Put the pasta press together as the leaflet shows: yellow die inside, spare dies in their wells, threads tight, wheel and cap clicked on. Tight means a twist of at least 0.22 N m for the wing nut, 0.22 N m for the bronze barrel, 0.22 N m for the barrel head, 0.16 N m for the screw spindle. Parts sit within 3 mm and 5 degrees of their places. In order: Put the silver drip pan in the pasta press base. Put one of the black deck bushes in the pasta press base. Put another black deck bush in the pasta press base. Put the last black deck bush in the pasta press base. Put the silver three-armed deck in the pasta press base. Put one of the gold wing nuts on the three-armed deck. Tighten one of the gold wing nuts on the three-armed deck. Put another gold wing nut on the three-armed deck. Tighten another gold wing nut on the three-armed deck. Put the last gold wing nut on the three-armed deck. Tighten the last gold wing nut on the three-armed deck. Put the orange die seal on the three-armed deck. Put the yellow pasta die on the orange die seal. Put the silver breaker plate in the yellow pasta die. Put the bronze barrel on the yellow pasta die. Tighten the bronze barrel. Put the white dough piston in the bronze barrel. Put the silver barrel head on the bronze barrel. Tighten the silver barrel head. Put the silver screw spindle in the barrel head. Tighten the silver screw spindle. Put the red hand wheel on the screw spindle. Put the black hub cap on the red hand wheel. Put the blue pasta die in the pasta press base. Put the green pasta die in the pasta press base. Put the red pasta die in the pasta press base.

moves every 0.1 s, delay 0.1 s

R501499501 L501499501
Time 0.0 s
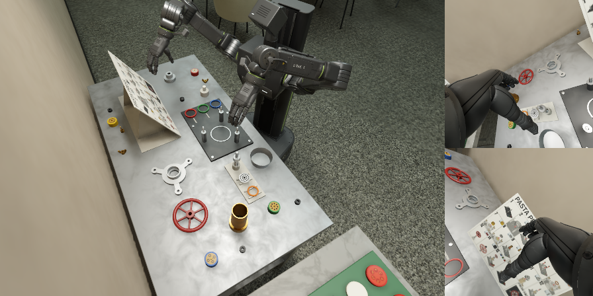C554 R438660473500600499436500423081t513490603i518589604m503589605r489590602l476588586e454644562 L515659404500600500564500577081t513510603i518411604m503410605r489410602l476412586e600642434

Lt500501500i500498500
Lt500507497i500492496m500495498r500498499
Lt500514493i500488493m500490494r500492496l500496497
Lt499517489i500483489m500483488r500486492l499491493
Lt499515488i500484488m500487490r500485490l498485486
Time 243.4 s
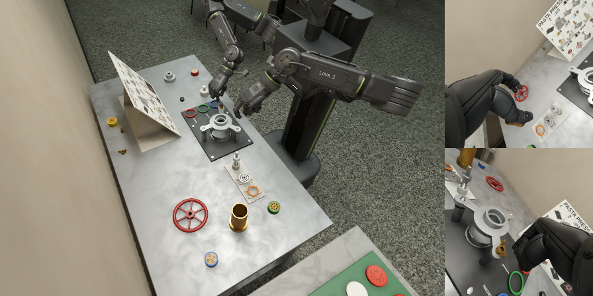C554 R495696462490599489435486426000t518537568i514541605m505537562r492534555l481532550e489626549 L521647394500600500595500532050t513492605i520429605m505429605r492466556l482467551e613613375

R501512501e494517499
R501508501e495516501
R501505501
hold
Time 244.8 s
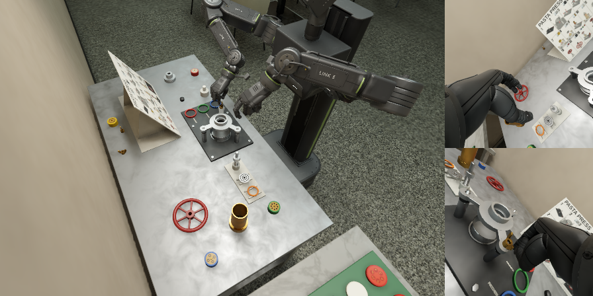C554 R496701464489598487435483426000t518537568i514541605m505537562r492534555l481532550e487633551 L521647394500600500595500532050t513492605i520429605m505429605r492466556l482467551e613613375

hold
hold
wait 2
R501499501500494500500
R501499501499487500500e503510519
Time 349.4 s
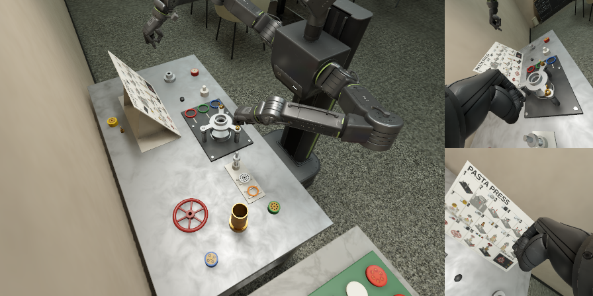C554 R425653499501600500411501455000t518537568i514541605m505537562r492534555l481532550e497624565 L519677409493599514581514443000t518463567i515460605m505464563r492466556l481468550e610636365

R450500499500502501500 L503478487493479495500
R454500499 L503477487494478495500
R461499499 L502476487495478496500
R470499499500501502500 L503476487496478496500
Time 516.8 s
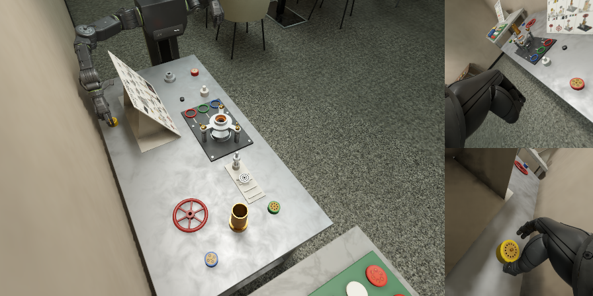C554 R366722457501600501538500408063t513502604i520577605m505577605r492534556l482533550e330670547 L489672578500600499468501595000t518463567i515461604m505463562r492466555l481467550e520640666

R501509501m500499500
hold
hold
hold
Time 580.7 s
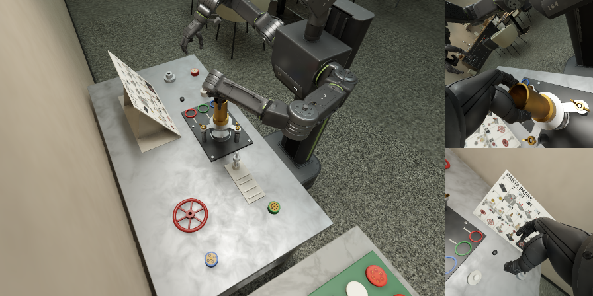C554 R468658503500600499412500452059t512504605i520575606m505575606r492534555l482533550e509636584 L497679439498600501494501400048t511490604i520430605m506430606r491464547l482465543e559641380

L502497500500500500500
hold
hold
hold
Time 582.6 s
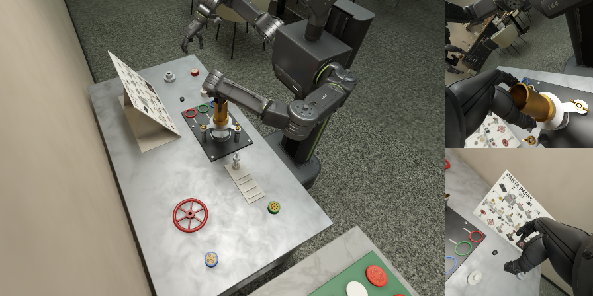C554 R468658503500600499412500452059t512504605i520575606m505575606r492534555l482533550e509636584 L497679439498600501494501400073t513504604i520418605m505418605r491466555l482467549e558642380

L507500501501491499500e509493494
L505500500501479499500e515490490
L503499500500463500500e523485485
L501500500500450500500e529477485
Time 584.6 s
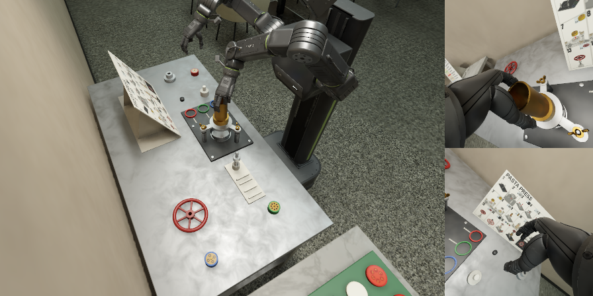C554 R468658503500600499412500452059t512504605i520575606m505575606r492534555l482533550e509635584 L499679439499600502537499593073t513504604i520419605m505419605r491467555l482467550e560599414

L502499501499472500500e492499531
L502499501e496499519
hold
Lt500496500i500503500m500503500
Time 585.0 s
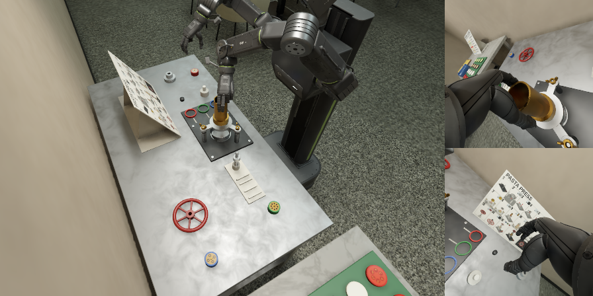C554 R468658503500600499412500452059t512504605i520575606m505575606r492534555l482533550e509635584 L499679439499600500507500600073t513504604i520419605m505419605r491467555l482467550e557599424

Lt500490500i500509500m500509500
Lt500487500i500513500m500512500
Lt500487500i500512500m500512500
Lt500488500i500508500m500512500
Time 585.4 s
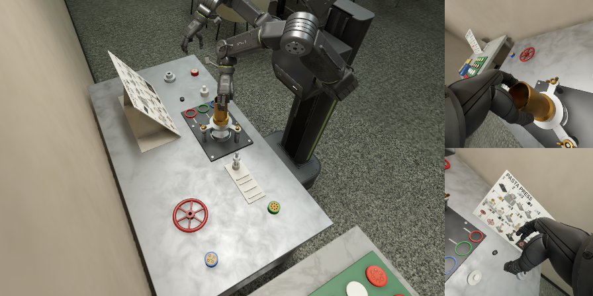C554 R468658503500600499412500452059t512504605i520575606m505575606r492534555l482533550e509635584 L499679439499600500506500600053t513493604i520428605m505428605r491467555l482467550e556599425

Lt500497500i500502500m500501500
Lt500488499i499506500m500504499r500499498l500499499
Lt501480498i499510500m500507498r500500497l501500498
Lt501478497i499512499m500509498
Li499514499m500511498r500500498l501500498
Lr500500498l500500498
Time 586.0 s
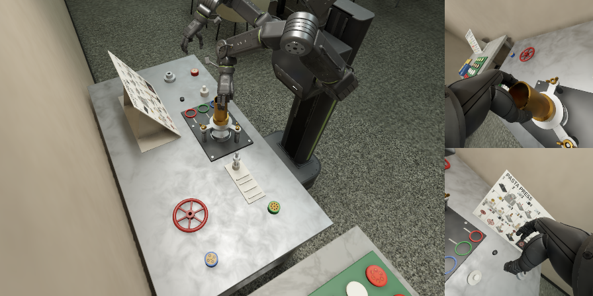C554 R468658503500600499412500452059t512504605i520575606m505575606r492534555l482533550e509635584 L499679439499600500506500600048t513490605i520428605m505430605r492466552l483467547e556599425

Lr500500498l500500498
Lr500500498l500500498
hold
Lt502478496r500500498l500499498
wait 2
L501500500500502500500r500499499l500499499
L501500499500506500500
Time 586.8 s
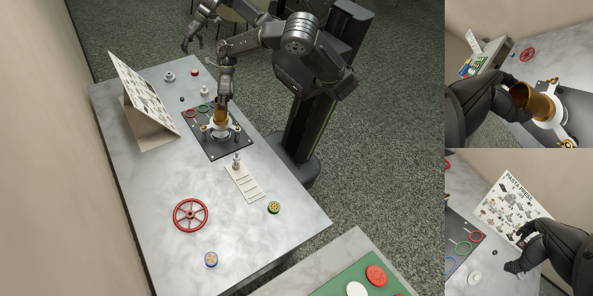C554 R468658503500600499412500452059t512504605i520575606m505575606r492534555l482533550e509635584 L499679439499600500506500600048t513490605i520428605m505430605r492466549l482466544e556599425

L501500499501512500500
L501501499501518500500
L501501499500522500500r500499499l500499499
L501500499500525500500
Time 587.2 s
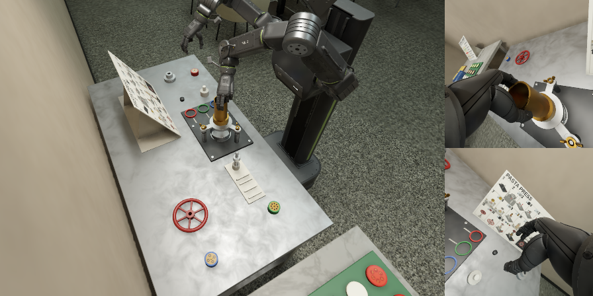C554 R468658503500600499412500452059t512504605i520575606m505575606r492534555l482533550e509635584 L499679439499600501519499598048t513490605i520428605m505430605r492465548l482465543e557599423

L501500499500526500500
L501500499501526500500
L501501499501526500500
L501501499500526500500
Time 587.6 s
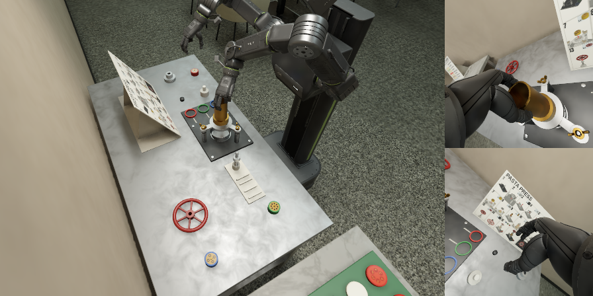C554 R468658503500600499412500452059t512504605i520575606m505575606r492534555l482533550e509635584 L499679439499600501545499589048t513490605i520429605m505430605r492465547l482465542e561597418

L501500500500526500500
L501500500500526500500
L501500500501526500500
L501501500501526500500
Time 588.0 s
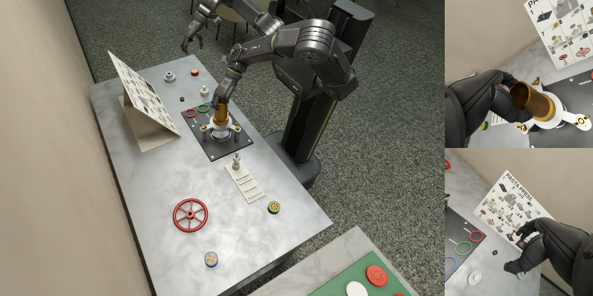C554 R468658503500600499412500452059t512504605i520575606m505575606r492534555l482533550e509635584 L499679438500600501569500573048t513490605i520428605m505430605r492465547l482465542e564597411

L501500500501526500500
L501500500500526500500
L501500500500526500500
L501501500500526500500
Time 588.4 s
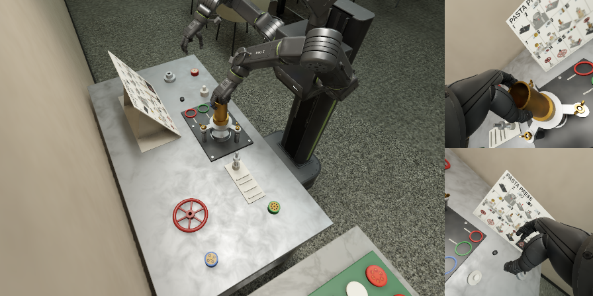C554 R468658502500600499412500452059t512504605i520575606m505575606r492534555l482533550e509636584 L499679438500600501586499551048t513490605i520428605m505430605r492465547l482465542e567599404

L501501500501527500500
L501500500501527500500
L501500500501526500500
L501500500500526500500
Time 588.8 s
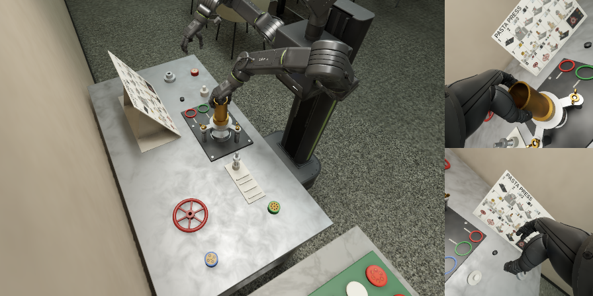C554 R468658502500600499412500452059t512504605i520575606m505575606r492534555l482533550e509636584 L498679438500600502597499524048t513490604i520428605m505430605r492465547l482465542e570602396

L501501500500526500500
L501501500501526500500
L501501500501526500500
L501500500501526500500
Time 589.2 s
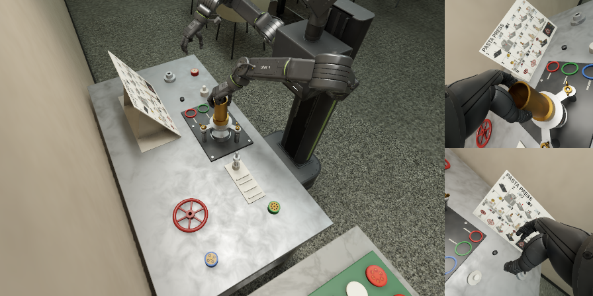C554 R468658503500600499412500452059t512504605i520575606m505575606r492534555l482533550e509636584 L498679438501600501600499495048t513490604i520428605m505430605r492465547l482465542e572606389

L501500500500526500500
L501501500500526500500
L501501501500526500500
L501501501501526500500
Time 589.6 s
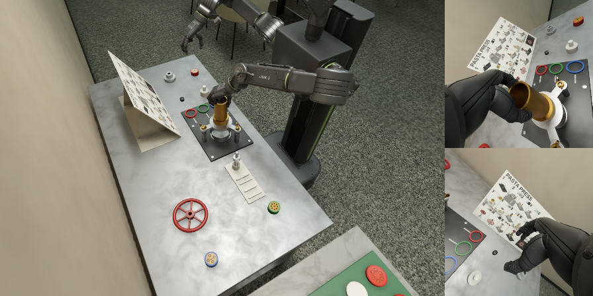C554 R468658503500600499412500452059t512504605i520575606m505575606r492534555l482533550e509636584 L498679438501600501595499468048t512490604i520428605m505430605r492465547l482465542e573612383

L501501501501526500500
L501501500501526500500
L501501500500526500500
L502501501500526500500
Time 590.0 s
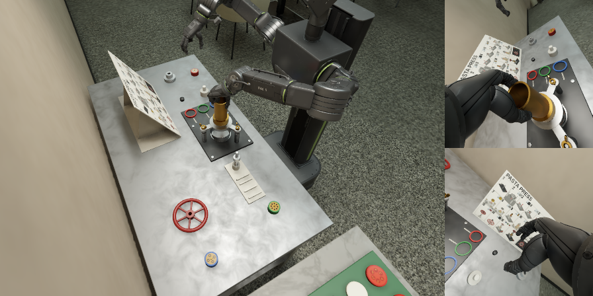C554 R468658503500600499412500452059t512504605i520575606m505575606r492534555l482533550e509636584 L497679438501600501582500442048t512490604i520429605m505430605r492465547l482465542e572620378

L502501501500526499500
L502501501501526499500
L502501501501527499500
L502501501501527500500
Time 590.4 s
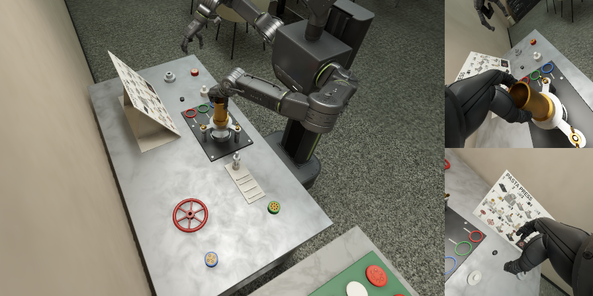C554 R468658503500600499412500452059t512504605i520575606m505575606r492534555l482533550e509636584 L497679438501600501563500422048t512490604i520429605m505430605r492465547l482465542e570629375

L502501501500527500500
L502501501500526500500
L502501501500526499500
L502500501500526499500
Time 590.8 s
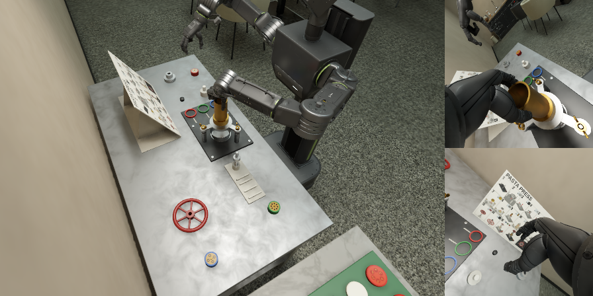C554 R468658503500600499412500452059t512504605i520575606m505575606r492534555l482533550e509636584 L497679438501600500538500407048t512490604i520429605m505430605r492465547l482465542e566636375

L502501501500527499500
L502501501500527499500
L502501501500524500500
L503501501501520500500
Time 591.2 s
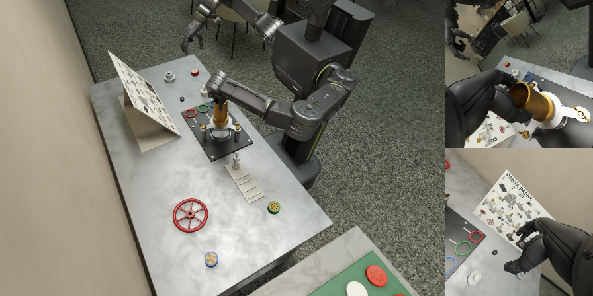C554 R468658503500600499412500452059t512504605i520575606m505575606r492534555l482533550e509636584 L497679439502600500507500400048t512490604i520429605m505430605r492465547l482465542e559641379

L503500500500515500500
hold
hold
hold
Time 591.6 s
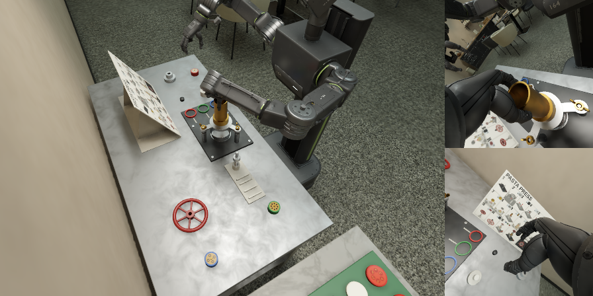C554 R468658503500600499412500452059t512504605i520575606m505575606r492534555l482533550e509636584 L497679439501600500494500400048t512490604i520429605m505431605r492465547l482465542e557642381

hold
L502499500500500500500
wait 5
Lt504478497r500499500
hold
Lt503479497i499512499m500510498
Lt501490499i499506500m500505499
Lt499500500i500499500m500499500r500501500
Lt500501500
Lt500501500i500498500m500498500
Lt500501500i500498500m500498500
Lt501503500i500497500m500497500
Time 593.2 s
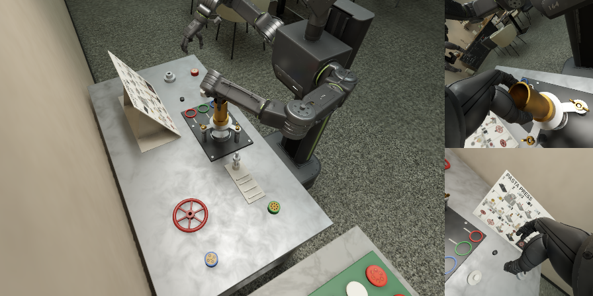C554 R468658503500600499412500452059t512504605i520575606m505575606r492534555l482533550e509636584 L497679439501600500494500400053t512493605i520427606m505428605r492465547l482465542e557642381

Lt501510500i500491500m500492500r500501502l500501501
Lt501510500i500491500m500491500r500501505l500502504
Li500495500l501503504
Ll501501505
L503500499m501499500r500500502l500500503
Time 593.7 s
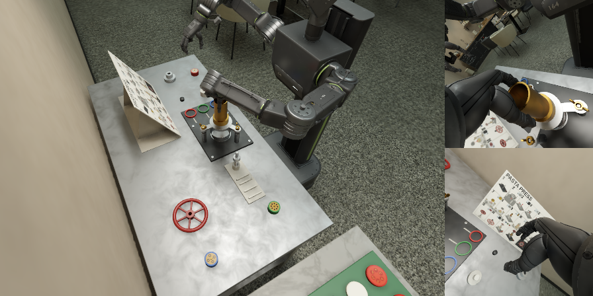C554 R468658503500600499412500452059t512504605i520575606m505575606r492534555l482533550e509636584 L497679439501600500494500400072t513503605i520417606m505420605r492466551l482467546e557642381

L505500498l500500502e502497498
L506500498500494499500t500499500r500500502l500500502e508490495
L505499499500484499500e513486492
L504500499500470500500r500500502e520486487
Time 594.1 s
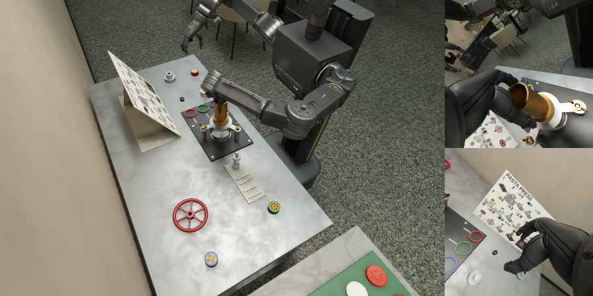C554 R468658503500600499412500452059t512504605i520575606m505575606r492534555l482533550e509635584 L498679439501600500495500400073t513504605i520418606m506419605r492466553l482467549e558641380

L503499500499455500500e527483484
L502499499499445501500e531474485
L502499500499439501500e530462492
L501498501500437502500e525450503
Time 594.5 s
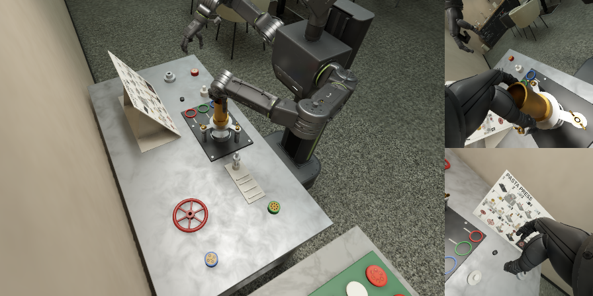C554 R468658503500600499412500452059t512504605i520575606m505575606r492534555l482533550e509636584 L498680438502600499535498406072t513503605i520418606m506419605r492466555l482467550e565636376

L502499501500437502500e519442515
L502499501500437502500e511440527
L502499501500437501500e502444537
L501498500499436501500e493452543
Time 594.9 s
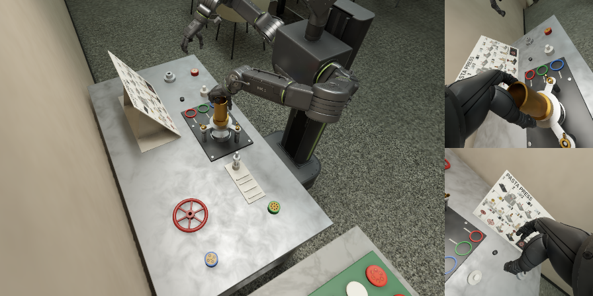C554 R468658503500600499412500452059t512504605i520575606m505575606r492534555l482533550e509636584 L499680439502600499590498457072t513503605i520418606m506419605r492466555l482467550e572615381

L500498499499436502500e485460547
L500498499498436502500e479468551
L500498499497436502500e474479550
L501498500497435501500
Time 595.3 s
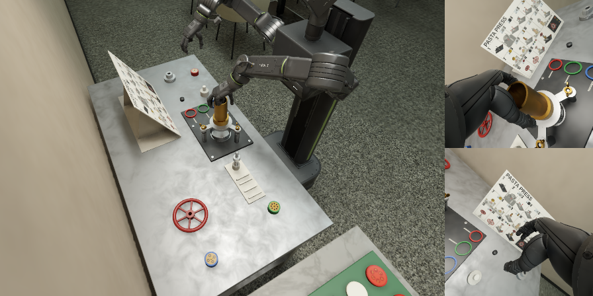C554 R468658503500600499412500452059t512504605i520575606m505575606r492534555l482533550e509635584 L499680439502600501599497516072t513503605i520418606m506419605r492466555l482467550e569605392

L502499500497435501500e472488556
L502499500497436501500e473490560
L501499500497436500500e473497556
L501498501498442500500e478499554
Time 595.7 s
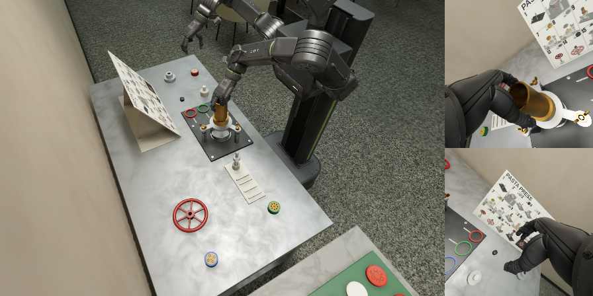C554 R468658503500600499412500452059t512504605i520575606m505575606r492534555l482533550e509635584 L499680438501600500565499576072t513503605i520418606m506419605r492466555l482467550e561601408

L501499501498451500500e484499550
L502499501499466500500e491498541
L502499501499481500500
hold
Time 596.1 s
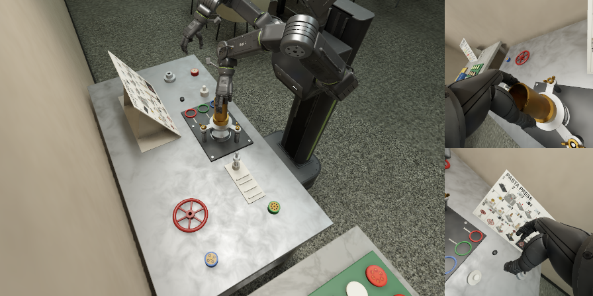C554 R468658503500600499412500452059t512504605i520575606m505575606r492534555l482533550e509635584 L498680439501600499513500599072t513503605i520418606m506419605r492466555l482467550e556600424

Li500499500
Lt500494500i500505500m500506500
Lt500489500i500511500m500512500
Lt500489500m500512500
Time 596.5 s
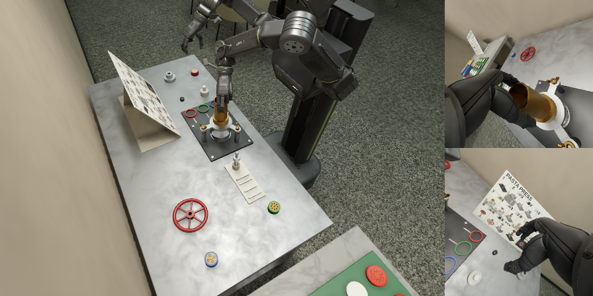C554 R468658503500600499412500452059t512504605i520575606m505575606r492534555l482533550e509635584 L499679439502600499506501600070t513502605i520419606m506420605r492466555l482467550e556600427

Lt500489500i500510500m500512500
Lt500501500i500510500m500511500
Lt499500500i500501500m500501500
Lt500491500i500501500m499503499r500500499l500500499
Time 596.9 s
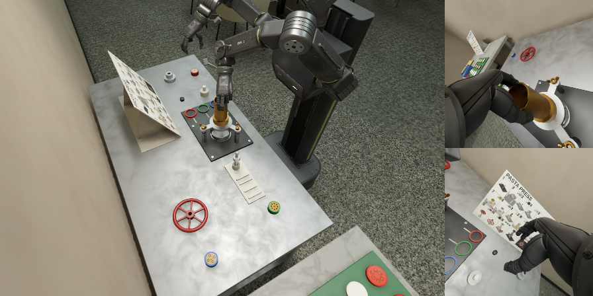C554 R468658503500600499412500452059t512504605i520575606m505575606r492534555l482533550e509635584 L499679439502600499506501600051t513494605i520430606m506431606r492466555l482467550e556600427

Lt501480498i499504499m499506498r500500497l500500498
Lt501476497i499508499m500510497
Li499509499l501500498
Lt502478497i499511499m500513497r500500498l501499498
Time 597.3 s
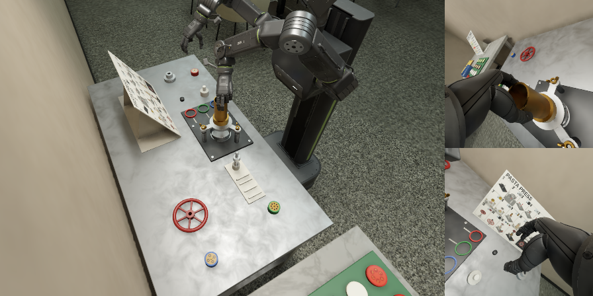C554 R468658503500600499412500452059t512504605i520575606m505575606r492534555l482533550e509635584 L499679439502600499506501600049t513492605i520430605m505431605r492466552l482467548e556600427

Lr500500498
Lr500500498l500500498
Lr500500498l500500498
hold
Lr499500498l500500498
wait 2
L501499499500501500500r500499499l500499499
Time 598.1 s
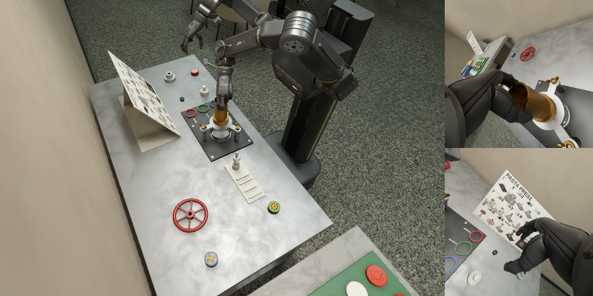C554 R468658503500600499412500452059t512504605i520575606m505575606r492534555l482533550e509635584 L499679439502600499506501600049t513492605i520430605m505432605r491466548l482466544e556600427

L501500499500504500500
L501500499500509500500
L501501499500515500500
L501501499500521500500
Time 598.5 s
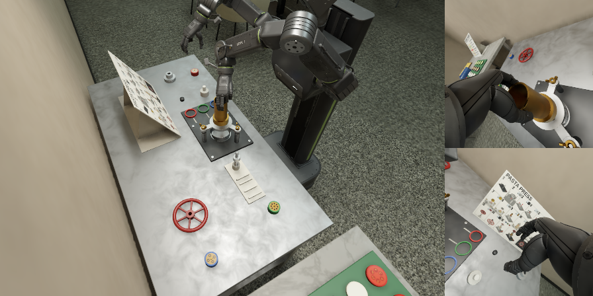C554 R468658503500600499412500452059t512504605i520575606m505575606r492534555l482533550e509635584 L499680439502600499512501599049t513492605i519430605m505432605r492465548l482465543e556599426

L501501499500524500500t500477496m500511497r500499499
L501501499500526500500
L501501499500526500500
L501501499500526500500
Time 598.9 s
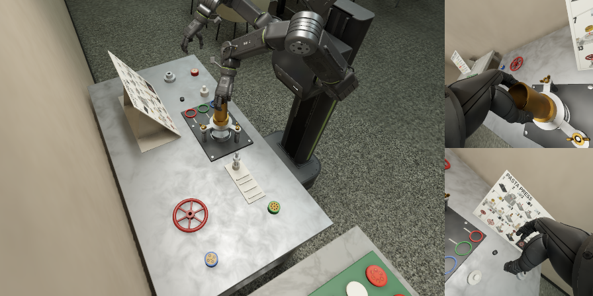C554 R468658503500600499412500452059t512504605i520575606m505575606r492534555l482533550e509635584 L499680439502600498536501593049t514492605i519430605m505432605r492465547l482465543e559598422

L501500499500526500500
L501500499500526501500
L501500499501526501500
L501501499501526500500
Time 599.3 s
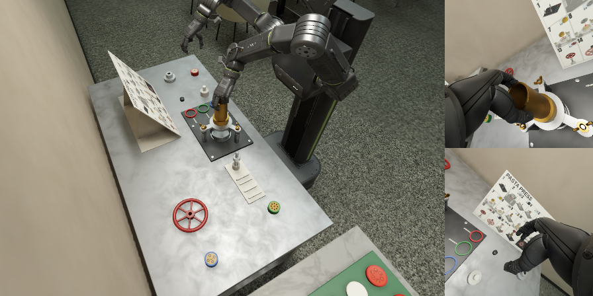C554 R468658503500600499412500452059t512504605i520575606m505575606r492534555l482533550e509635584 L498680438501600498561501579049t514492604i519430605m505432605r492464547l482465543e562597417

L501501499500526500500
L501500499500526500500
L501500499500526500500
L502500499500526500500t499477497r500499500
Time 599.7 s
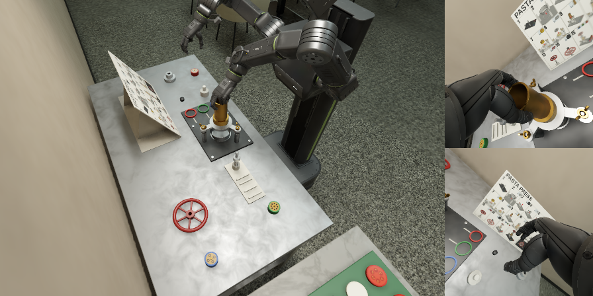C554 R468658503500600499412500452059t512504605i520575606m505575606r492534555l482533550e509635584 L498680438500600498581501559049t514492604i519430605m505432605r492464547l482465543e565597409

L502501499500526500500
L502501499501526500500
L501500499501526500500
L501500499501526500500
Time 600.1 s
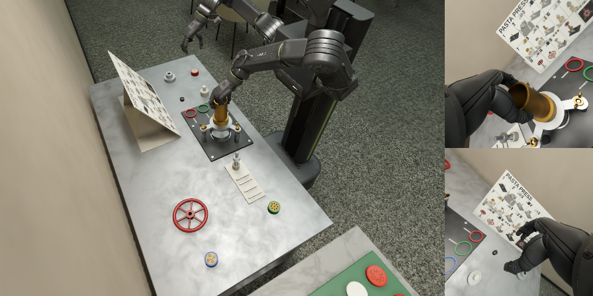C554 R468658503500600499412500452059t512504605i520575606m505575606r492534555l482533550e509636584 L498680438500600498594501534049t513492605i519430605m505432605r492464547l482465543e568599402

L501501499500526500500
L501501499500526500500
L502501500500526500500
L502500499501526500500
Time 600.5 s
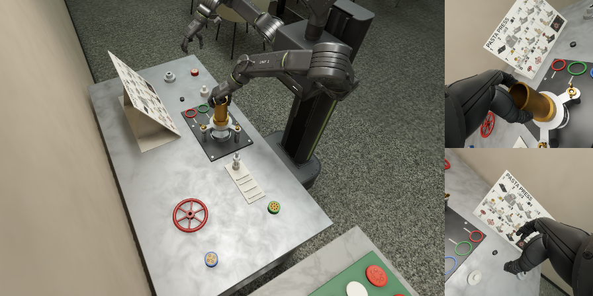C554 R468658503500600499412500452059t512504605i520575606m505575606r492534555l482533550e509636584 L498680438500600498600500506049t513492605i519430605m505432605r492464547l482465543e571602394

L502500499501526500500
L501501499501526500500
L501501499500526501500t498479496i500512499m501513498
L501501499500526500500
